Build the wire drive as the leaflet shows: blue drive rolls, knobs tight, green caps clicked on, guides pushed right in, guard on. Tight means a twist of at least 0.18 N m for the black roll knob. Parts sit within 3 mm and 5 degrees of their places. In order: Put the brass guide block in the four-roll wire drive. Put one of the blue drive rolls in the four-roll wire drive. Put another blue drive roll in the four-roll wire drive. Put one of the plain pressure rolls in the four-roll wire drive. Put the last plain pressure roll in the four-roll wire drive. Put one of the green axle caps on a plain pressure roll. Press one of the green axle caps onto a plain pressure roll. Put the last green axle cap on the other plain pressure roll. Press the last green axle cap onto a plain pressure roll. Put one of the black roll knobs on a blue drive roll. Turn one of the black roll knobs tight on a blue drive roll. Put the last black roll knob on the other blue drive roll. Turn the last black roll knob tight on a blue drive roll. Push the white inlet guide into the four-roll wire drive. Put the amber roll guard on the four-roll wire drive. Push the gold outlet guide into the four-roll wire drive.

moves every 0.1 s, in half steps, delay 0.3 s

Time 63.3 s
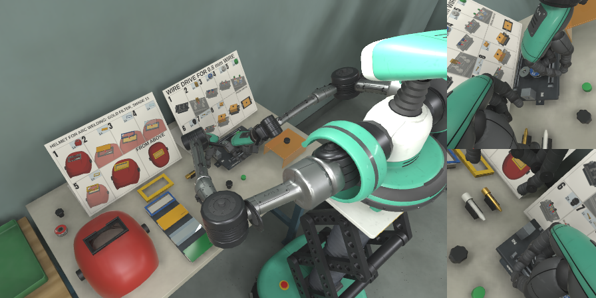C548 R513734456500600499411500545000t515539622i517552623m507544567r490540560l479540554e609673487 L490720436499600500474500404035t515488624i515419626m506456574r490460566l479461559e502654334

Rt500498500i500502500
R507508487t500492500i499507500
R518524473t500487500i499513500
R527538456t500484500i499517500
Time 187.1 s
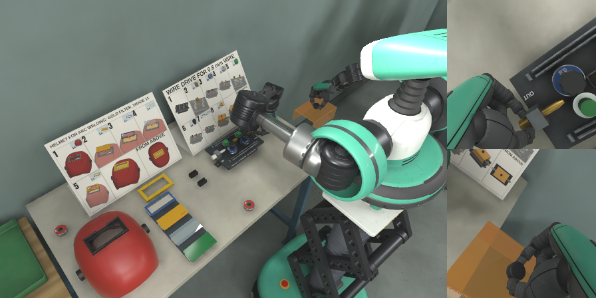C548 R598721513500600500432500574010t516529624i516563625m507545563r490543556l478542551e699656496 L533742496453576545448435556005t515468624i516441625m507455563r490457556l478458551e518653422

R502498500 L500500500t502492498i501508498
R498498500 L502498502500500498500t500497499i500503499
R473496490 L502496502t500501500i500499500
R440492476 L504492498t500501500
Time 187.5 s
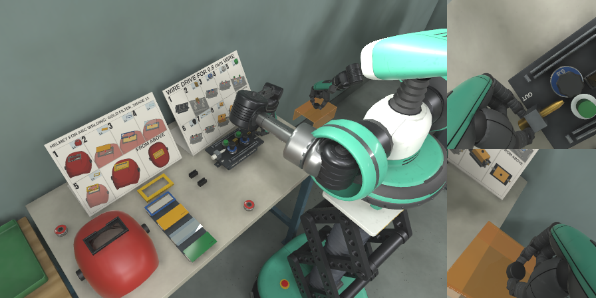C548 R599721514500600500432500574010t516529624i516563625m507545563r490543556l478542551e699656496 L534742496452576544448435556005t515468624i516441626m507455563r490457556l478458551e518653422

R409488462 L513472481t500502500i500498500
R393486457e389520551 L517452461496500496500t500502500i500498500e474460478
R387484451e375516546 L492444434489500489500t500506500i500493500m500500502r500501502l500501501e457458453
R387484451500498500500e372514535 L454448413483500481500t500510500i499489500m500501505r500501504l500502504e443470428
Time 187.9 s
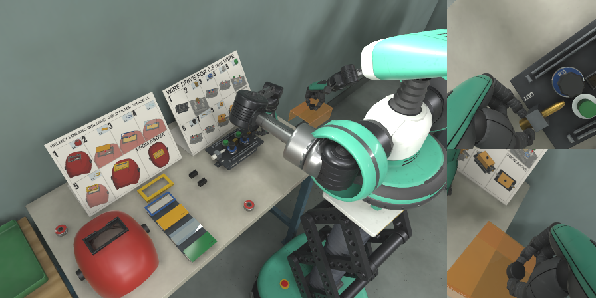C548 R589720510500600500432500573010t516529624i516563625m507545563r490543556l478542551e689659502 L535739495453576544448436556008t515470624i516439626m507455563r490457556l478458551e517652421

R385484452e371514523 L425460403476500476500t500514500i499485500m500501504l501503504e440486412
R385484452t500517495e372512510 L411472404474500474500t500510500m500501507r500501506l501501505e446496413
R385486454e374508498 L406478406472498472500m499500506r500500504e455502419
R387486453500500502500e377506488 L406478408472498472500m499500506r500500503l500500503e467504426
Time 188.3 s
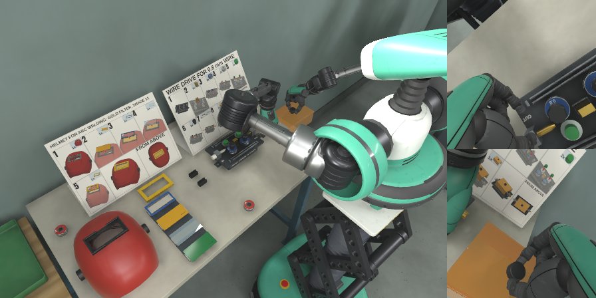C548 R565717500501600500432501573010t516529624i516563625m507545563r490543556l478542551e663662509 L529729479462585536442448562023t515480624i515427626m507456567r490458559l478460554e506645408

R389484453e380502478 L408476406472498472500r500500502e474504434
R389486453e384500468 L408478406472500474500r500500502l500500502e480506443
R387484453e387498459 L408478408474500474500l501500502e489506453
R389488453e395498451 L412482412474498474500r500501501e494506466
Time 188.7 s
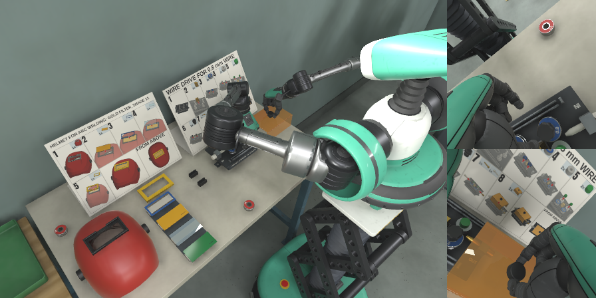C548 R542714491501600499431501573010t515529624i516563625m507545563r490543556l478542551e637663507 L510725459480596520433472569032t515486624i515421626m506457574r490459564l478461558e499645392

R399508459e406506446 L429486427479498479500r500501501
R414530466e422512445 L448488447485500485500
R449548479500498502500 L472494472491500493500
R479548491
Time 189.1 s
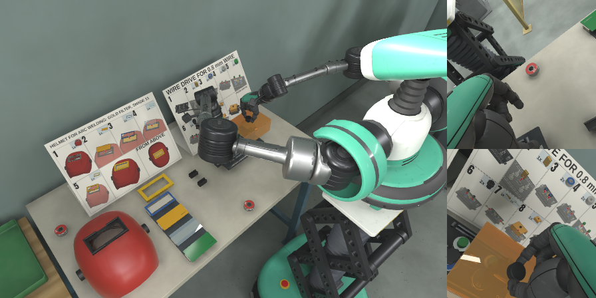C548 R519713482501600499431501573010t515529624i516563625m507545563r490543556l478542551e615663497 L494721442497600504430495571032t515486624i515421626m506457574r490460566l479461560e497646384

R498532500
R502512502t502518495 L504498502498500500500
hold
L500500498
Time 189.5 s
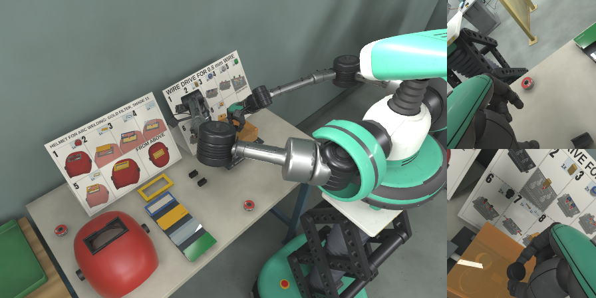C548 R512722479500600499431501572010t515529624i516563625m507545563r490543556l478542551e609667492 L490721438501600500430500571032t515486624i515421626m506457574r490460566l479461560e496647384

hold
hold
R500500500502502498500
R498502498506502496500
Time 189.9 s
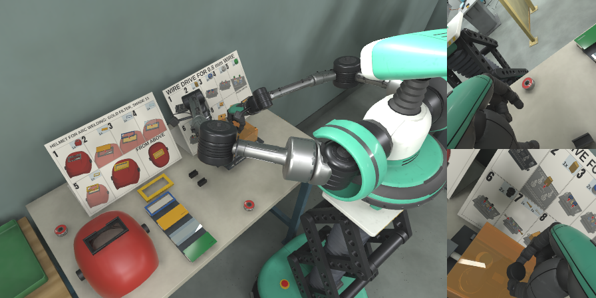C548 R512722479500600499431500572010t515529624i516563625m507545563r490543556l478542551e609667492 L491721438501600500430501571032t515486624i515421626m506457574r490460566l479461560e497647384

R496506496506502494500
R496508496504502496500
R498508496
R498506496
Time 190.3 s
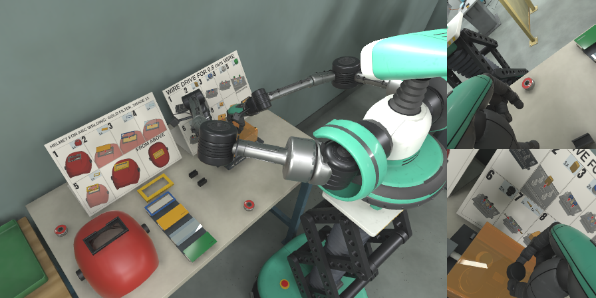C548 R512723479503600502432500573010t515529624i516563625m507545563r490543556l478542551e607667490 L491721438501600500430501571032t515486624i515421626m506457574r490460566l479461560e497647384

R498504498
R498504498
R500506498498500502500
R500508500496500504500t504518494
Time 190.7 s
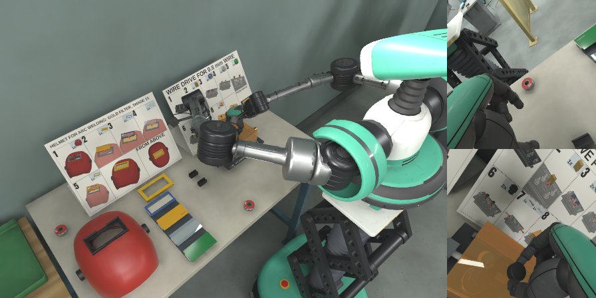C548 R511724478503600503432500574010t515528624i516563625m507545563r490543556l478542551e606668489 L491721438501600500430501571032t515486624i515421626m506457574r490460566l479461560e497647384

R502510502494500504500
R504510502494500504500
R504510502496500504500
hold
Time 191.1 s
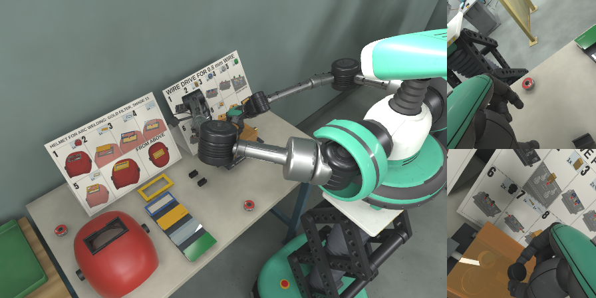C548 R511725479501600501432500574010t515528624i515562625m507545563r490543556l478542551e608668490 L491721438501600500430501571032t515486624i515421626m506457574r490460566l479461560e497647384

hold
hold
R500496498
R498488498
